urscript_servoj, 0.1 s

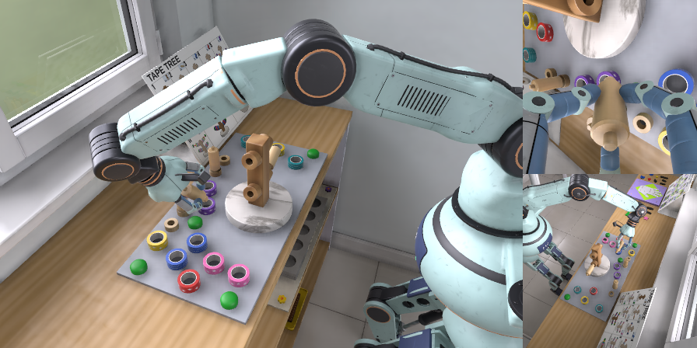R joints -27 56 56 -31 87 -33, 536 151 136, -14 -59 -80, 30 74 -60, 22, tips 0 -18 145, 16 10 146, -17 10 145. Torso joints 255. Base. Camera 147 674 708, 31 -71 -63, -92 -40 -1
servoj([-0.4634, 0.9821, 0.9762, -0.5452, 1.5225, -0.5757])
rq_move(216)
set_thumb([0.000, -0.018, 0.145])
set_index([0.016, 0.010, 0.146])
set_middle([-0.017, 0.010, 0.145])
set_torso([0.255])
set_base([0.000, 0.000, 0.0000])

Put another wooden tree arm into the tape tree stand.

servoj([-0.5109, 0.9844, 1.0521, -0.6372, 1.5719, -0.5721])
set_thumb([0.000, 0.011, 0.127])
set_index([-0.020, -0.012, 0.115])
set_middle([0.019, -0.011, 0.115])
